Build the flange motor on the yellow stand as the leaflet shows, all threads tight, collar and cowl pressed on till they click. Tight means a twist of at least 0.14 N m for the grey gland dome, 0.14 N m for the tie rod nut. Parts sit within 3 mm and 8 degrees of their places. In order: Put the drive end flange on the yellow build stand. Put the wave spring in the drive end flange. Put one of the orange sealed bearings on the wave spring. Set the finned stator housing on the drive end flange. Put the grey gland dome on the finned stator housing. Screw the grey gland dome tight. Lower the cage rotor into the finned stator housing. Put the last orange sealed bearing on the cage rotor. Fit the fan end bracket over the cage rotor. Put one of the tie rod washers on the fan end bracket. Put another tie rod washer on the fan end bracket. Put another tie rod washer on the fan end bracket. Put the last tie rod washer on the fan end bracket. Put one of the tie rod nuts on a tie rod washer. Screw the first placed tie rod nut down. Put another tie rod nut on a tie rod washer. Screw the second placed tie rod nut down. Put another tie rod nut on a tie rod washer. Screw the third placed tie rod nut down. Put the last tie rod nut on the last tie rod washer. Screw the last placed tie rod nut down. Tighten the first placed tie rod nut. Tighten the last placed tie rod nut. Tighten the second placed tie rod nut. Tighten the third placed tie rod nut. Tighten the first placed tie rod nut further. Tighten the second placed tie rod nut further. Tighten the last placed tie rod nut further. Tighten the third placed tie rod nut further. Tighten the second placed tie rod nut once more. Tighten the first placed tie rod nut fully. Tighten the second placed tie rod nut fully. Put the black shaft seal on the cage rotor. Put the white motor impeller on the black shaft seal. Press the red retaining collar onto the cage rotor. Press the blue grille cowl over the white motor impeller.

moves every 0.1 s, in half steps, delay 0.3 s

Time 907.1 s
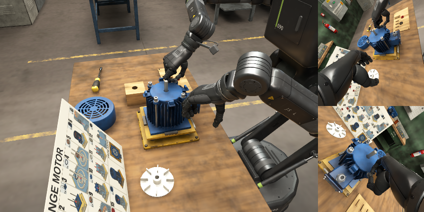C539 R513630444497599510415503448002t515534606i518557607m507545563r490543556l478542551e541571531 L531611375497600503572504431060t515490625i521416626m504416625r487415622l472413609e613602347

R502502499500504500500
R502502499500506500500
R502502499500508500500
R501502497500506500500e499494491
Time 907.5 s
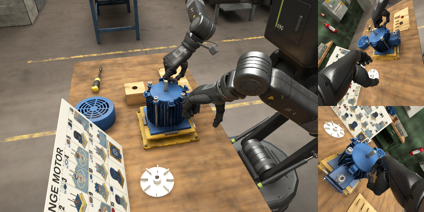C539 R513630444498599510413503451002t515534606i519557607m507545563r490543556l478542551e541572530 L531611375497600503572504431060t515490625i521416626m504416625r487415622l472413609e613602347

R501502497500504500500
hold
hold
R502500496500504500500
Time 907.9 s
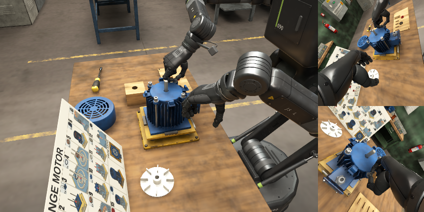C539 R513630444498599510411503455002t515534606i519557607m507545563r490543556l478542551e541571529 L531611375497600503572504431060t515490625i521416626m504416625r487415622l472413609e613601347

R502500496500506500500
R502500496500508500500
R502500496500506500500
R503500494500504500500
hold
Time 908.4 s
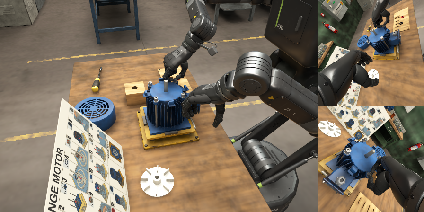C539 R513630444499599510410503457002t515534606i519557607m507545563r490543556l478542551e541571528 L531611375498600503572504431060t515490625i521416626m504416625r487415622l472413609e613601347

Rt507516491i503489493
hold
hold
R503500494500502500500
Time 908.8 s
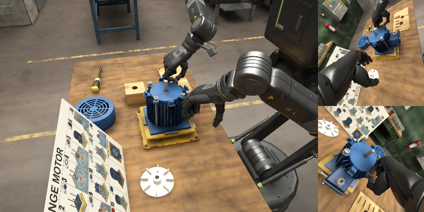C539 R513630445499599511408503460002t516534606i519556607m507545563r490543556l478542551e541571527 L531611375497600503572504431060t515490625i521416626m504416625r487415622l472413609e613601347

R503500494500506500500
R505500493500508500500
R504500491498506501500
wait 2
R504500491500500500500
